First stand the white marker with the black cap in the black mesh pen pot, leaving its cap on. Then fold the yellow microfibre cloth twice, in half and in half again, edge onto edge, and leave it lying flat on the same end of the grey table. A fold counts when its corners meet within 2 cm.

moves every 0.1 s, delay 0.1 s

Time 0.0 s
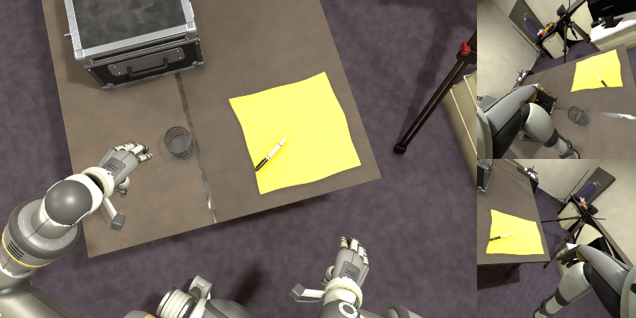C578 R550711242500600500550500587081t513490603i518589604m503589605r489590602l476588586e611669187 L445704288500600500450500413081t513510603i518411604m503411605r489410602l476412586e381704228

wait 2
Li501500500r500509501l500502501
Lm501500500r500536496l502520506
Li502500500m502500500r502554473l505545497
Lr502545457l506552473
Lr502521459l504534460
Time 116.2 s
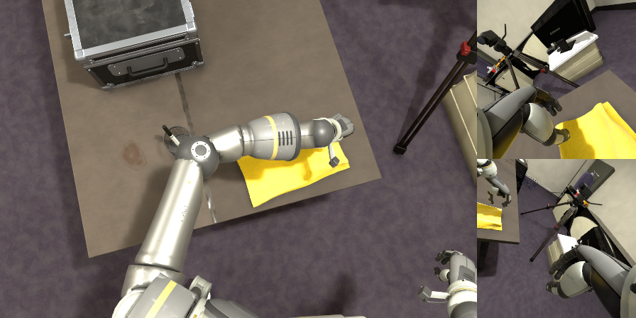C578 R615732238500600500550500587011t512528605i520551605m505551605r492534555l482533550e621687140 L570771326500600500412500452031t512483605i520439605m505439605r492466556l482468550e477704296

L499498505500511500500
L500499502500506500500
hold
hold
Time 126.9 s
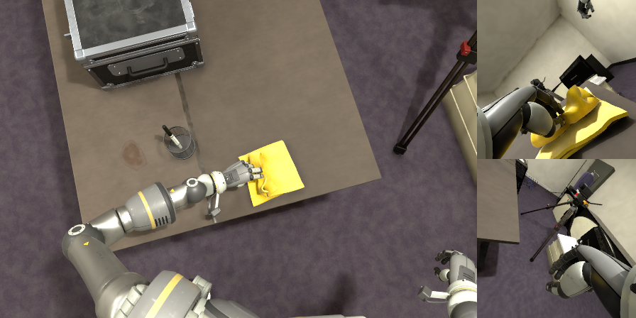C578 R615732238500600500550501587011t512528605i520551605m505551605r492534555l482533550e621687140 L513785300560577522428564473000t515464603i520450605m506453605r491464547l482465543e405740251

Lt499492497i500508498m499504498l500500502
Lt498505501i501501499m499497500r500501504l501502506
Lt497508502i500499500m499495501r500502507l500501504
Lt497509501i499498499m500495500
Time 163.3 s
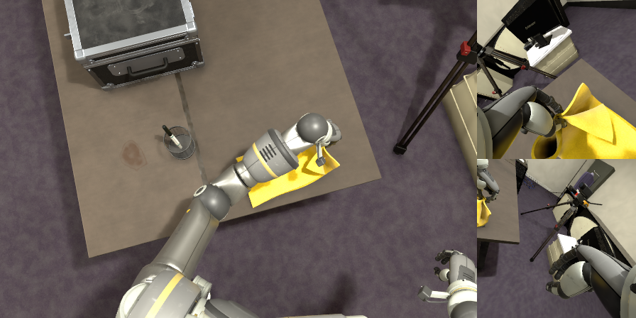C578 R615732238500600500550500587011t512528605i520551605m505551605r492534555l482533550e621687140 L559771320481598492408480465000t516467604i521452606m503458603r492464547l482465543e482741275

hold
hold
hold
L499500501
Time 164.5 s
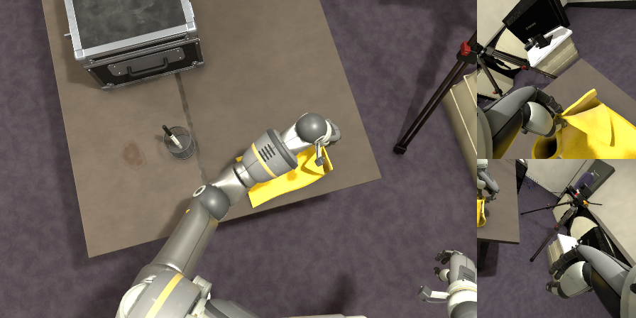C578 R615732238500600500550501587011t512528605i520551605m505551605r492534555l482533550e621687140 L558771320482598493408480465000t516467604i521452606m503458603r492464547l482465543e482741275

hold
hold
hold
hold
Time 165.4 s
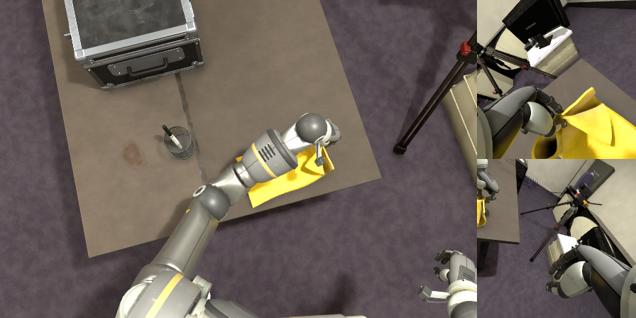C578 R615732238500600500550501587011t512528605i520551605m505551605r492534555l482533550e621687140 L558771320482598493408480465000t516467604i521452606m503458603r492464547l482465543e482741275

L479476492502500494500
L473479490502500493500
L468485487502500493500
L466490487502500493500
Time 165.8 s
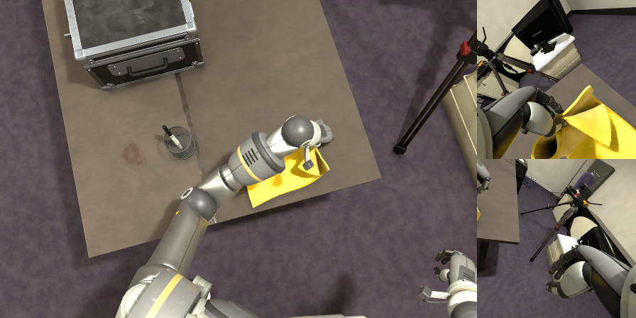C578 R615732238500600500550500587011t512528605i520551605m505551605r492534555l482533550e621687140 L552764318488599495407487465000t516467604i521452606m503458603r492464547l482465543e472745274

L465497486502500494500
L466503487502500496500
L472506489501500497500
L480505492501500498500e482510485
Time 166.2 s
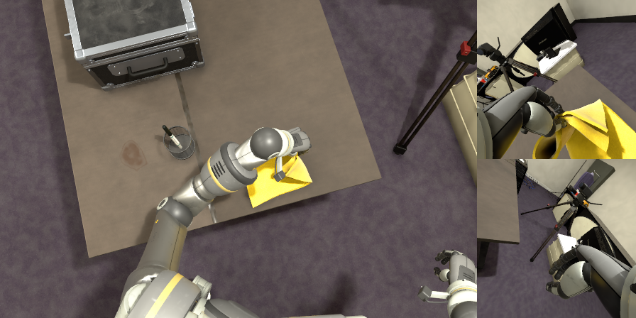C578 R615732238500600500550501587011t512528605i520551605m505551605r492534555l482533550e621687140 L536761312498600499407497465000t516467604i521452606m503458603r492464547l482465543e456752268

L490503496
hold
L500500500499500500500
L500500500
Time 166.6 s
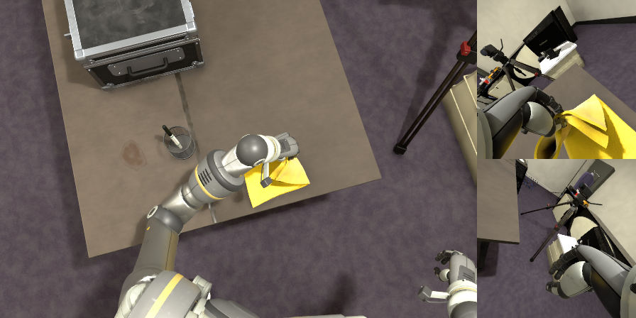C578 R615732238500600500550500587011t512528605i520551605m505551605r492534555l482533550e621687140 L531762309500600500407500465000t516467604i521452606m503458603r492464547l482465543e451754264

hold
hold
L500500500
hold
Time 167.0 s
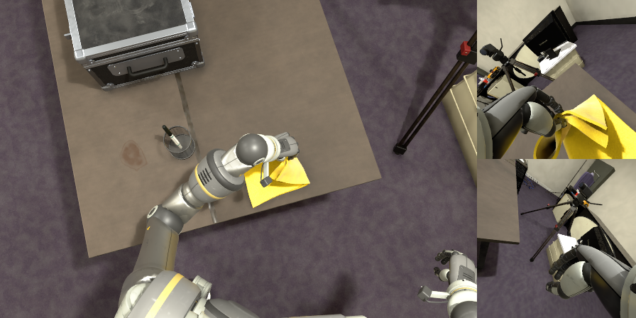C578 R615732238500600500550501587011t512528605i520551605m505551605r492534555l482533550e621687140 L531762309500600499406499465000t516467604i521452606m503458603r492464547l482465543e452754265

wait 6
L493503498502500496500
L485507495504500491500e483513476
L479510493504500489500e481519464
L478512492504500488500e478516462
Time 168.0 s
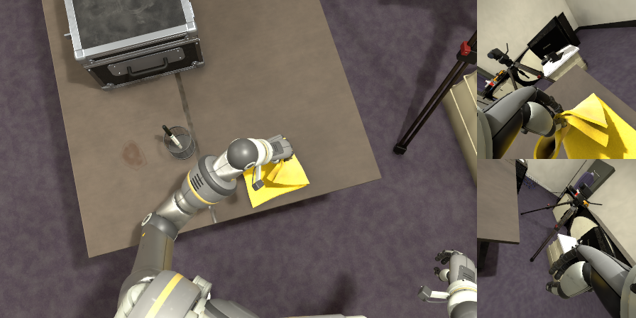C578 R615732238500600500550501587011t512528605i520551605m505551605r492534555l482533550e621687140 L527764308508600503407508465000t516467604i521452606m503457603r492464547l482465543e448757260

L477515492505500487500
L477516492505500487500
L480515493504500490500
L485512495503500493500
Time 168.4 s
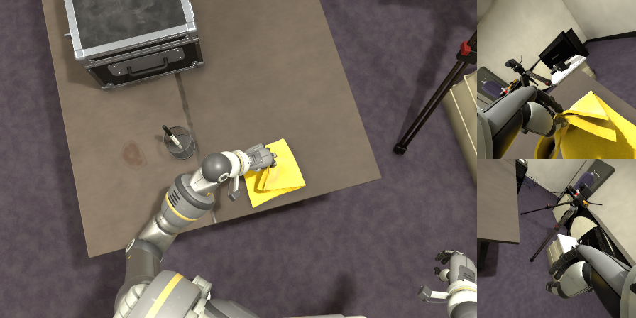C578 R615732238500600500550500587011t512528605i520551605m505551605r492534555l482533550e621687140 L518770305526596509410527466000t516466604i521451606m503457603r492464547l482465543e437762244

L492507497
hold
hold
hold
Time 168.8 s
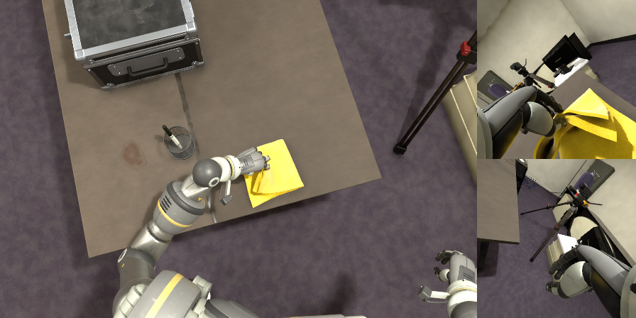C578 R615732238500600500550500587011t512528605i520551605m505551605r492534555l482533550e621687140 L515773304530595511411532467000t516466604i521451606m503457603r492464547l482465543e432762238

L500500500500500499500
hold
hold
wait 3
L501502497497501499500
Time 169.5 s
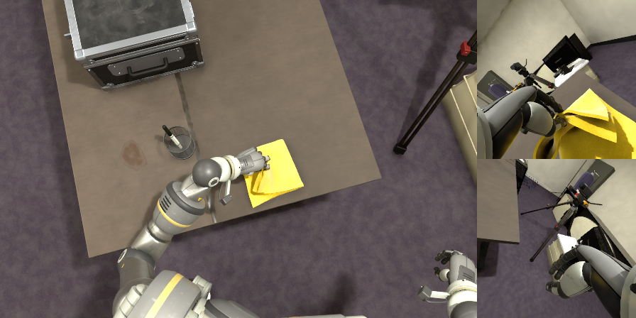C578 R615732238500600500550501587011t512528605i520551605m505551605r492534555l482533550e621687140 L515773304530595511411532467000t516466604i521451606m503457603r492464547l482465543e432762238

L502505494495502498500
L502506492494502498500
L502507492493502498500
L500509493493502498500
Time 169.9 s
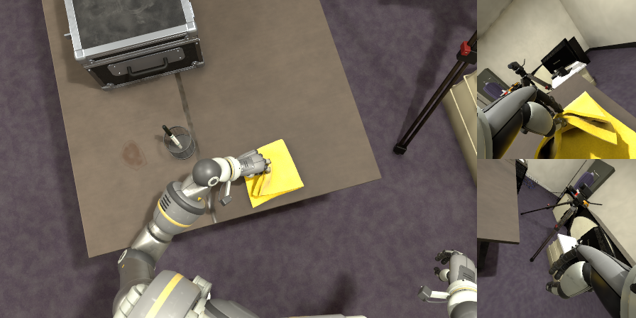C578 R615732238500600500550501587011t512528605i520551605m505551605r492534555l482533550e621687140 L516774301533594504411532467000t516466604i521451606m503457603r492464547l482465543e432763237

L499510493494502497500
L497511494494502497500
L497510495495502498500
L498506498497501499500
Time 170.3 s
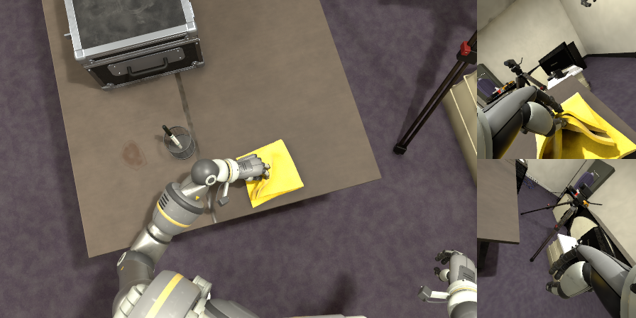C578 R615732238500600500550501587011t512528605i520551605m505551605r492534555l482533550e621687140 L516779298537593494412533466000t516466604i521451606m503457603r492464547l482465543e432763236

hold
hold
hold
L499500501503499502500
L498500501507498503500
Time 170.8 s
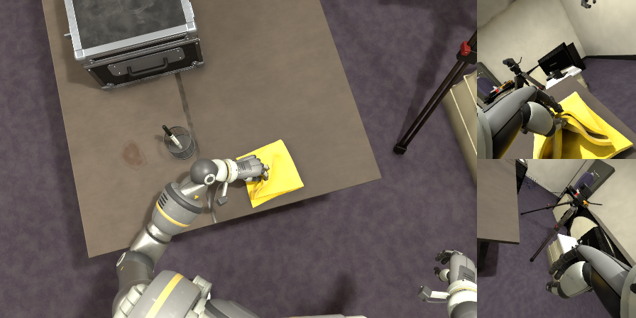C578 R615732238500600500550500587011t512528605i520551605m505551605r492534555l482533550e621687140 L515780298537593492412532466000t516466604i521451606m503457603r492464547l482465543e431763235

L498500501509497503500
L498500502509496503500
L498500503510496504500
L498500503510497504500
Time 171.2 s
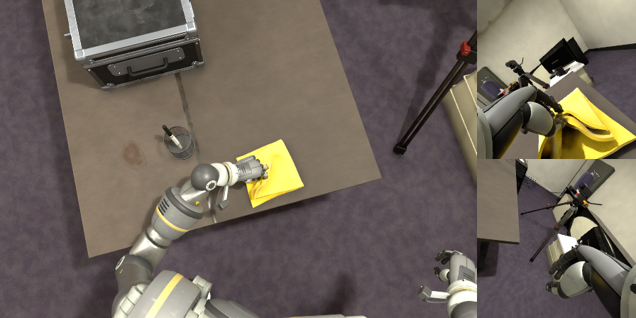C578 R615732238500600500550501587011t512528605i520551605m505551605r492534555l482533550e621687140 L514780299533594504412532466000t516466604i521451606m503457603r492464547l482465543e431763233

L498501502509497503500
L498502502509497503500
L496505501510496504500
L493510500509497504500
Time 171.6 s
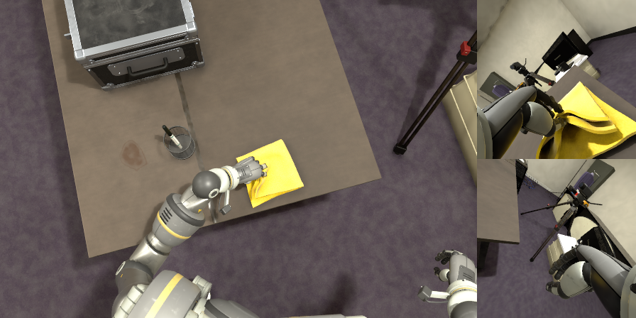C578 R615732238500600500550501587011t512528605i520551605m505551605r492534555l482533550e621687140 L513780300527594519411532467000t516466604i521451606m503457603r492464547l482465543e431764229

L492513499505498502500e493499490
L493513499501500500500
L495511500497501499500
L497509500495502498500
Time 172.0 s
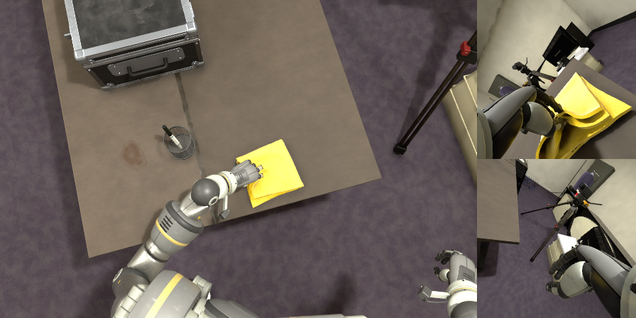C578 R615732238500600500550501587011t512528605i520551605m505551605r492534555l482533550e621687140 L511784301523593528411532466000t516466604i521451606m503457603r492464547l482465543e429764225

L498505500496501498500
hold
hold
hold
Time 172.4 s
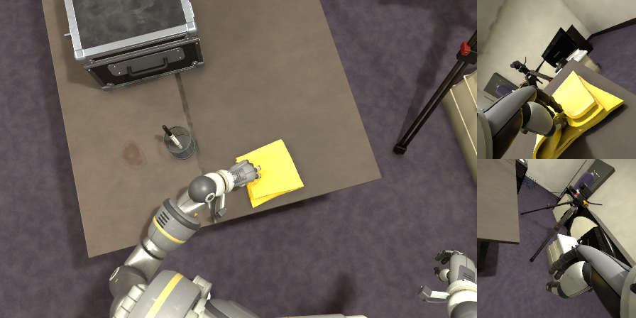C578 R615732238500600500550500587011t512528605i520551605m505551605r492534555l482533550e621687140 L509787300526594522412532466000t516466604i521451606m503457603r492464547l482465543e427763226

Lt501476488i496516493m501509495
Lt499487494i497508496m502503498r500502502l501501502
Lt497501500i498500499m502495501r500501504l501502505
Lt497507501i499497500m503492502r500501505l501502506
Lt496508501i499498499m502492502r500501504
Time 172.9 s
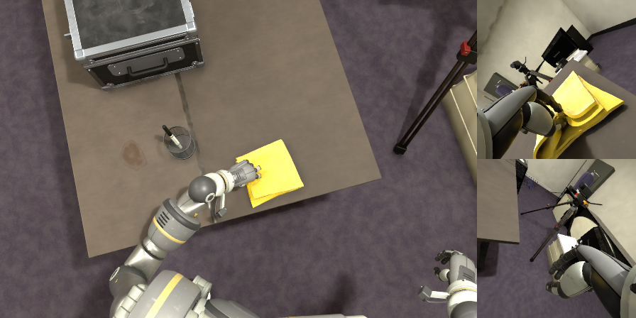C578 R615732238500600500550501587011t512528605i520551605m505551605r492534555l482533550e621687140 L509787300526594522412532466001t516466604i520450606m503455604r492465549l482466545e427763226

Lt497507500m502494501r500500502l500500503
Lt498503500r500500502
Lt500500499m501500500r500500502
Lt500502500i500497501m500498500
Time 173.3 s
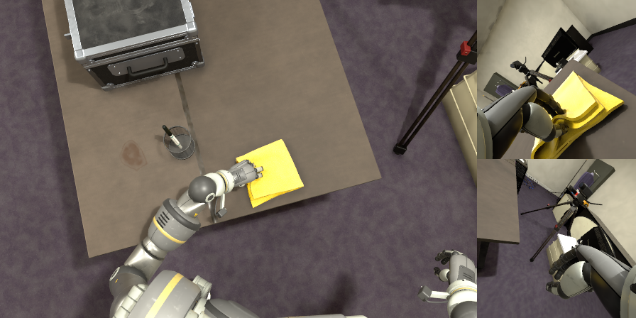C578 R615732238500600500550501587011t512528605i520551605m505551605r492534555l482533550e621687140 L509787300526594522412532466015t512475605i520448605m506447605r492466554l482467550e427763226

L499499499t501503500i500495501m499497500
L498498499r500500501
L497497499t500506500i500494500m500494500
Lt500502500i500498500m500498500
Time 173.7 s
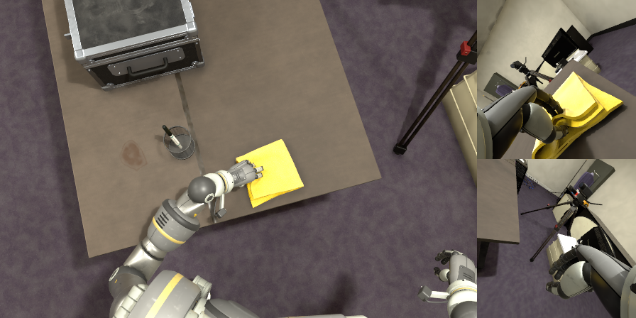C578 R615732238500600500550500587011t512528605i520551605m505551605r492534555l482533550e621687140 L509787300526594522412532466021t513477604i520444606m505444605r492466555l482467550e427763226

L498498500t500505500i500496500m500496500
L494496498499501499500t500504500i500496500m500496500
L486493494498501498500t500504500
L481492491497501497500
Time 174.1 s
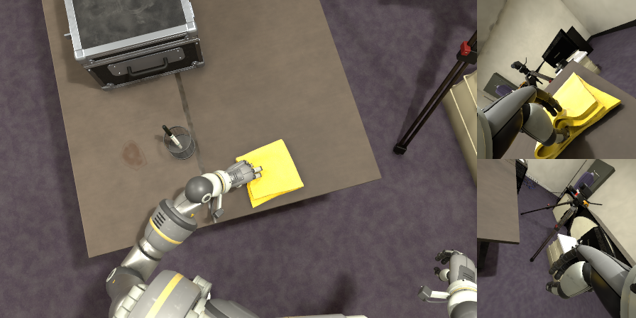C578 R615732238500600500550501587011t512528605i520551605m505551605r492534555l482533550e621687140 L507785299527594521412533467031t512482604i520439606m505439605r492466555l482467550e425762225

L481492491496502497500
L487494494497502497500e483491498
L494497497e491494500
Le497498500
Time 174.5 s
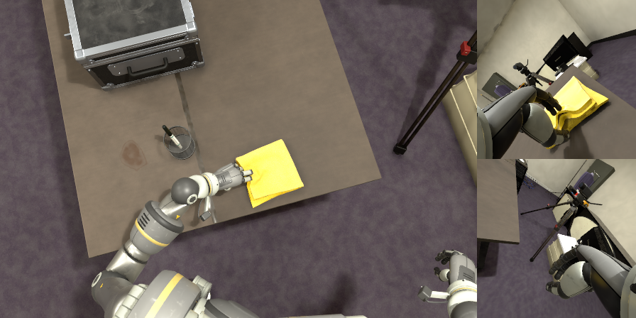C578 R615732238500600500550500587011t512528605i520551605m505551605r492534555l482533550e621687140 L500782296531594517412535467033t512484604i520437606m505438605r492466555l482467550e418759223

hold
hold
L501502501501500496500t500501500i500499500m500499500
L503504502502501491500
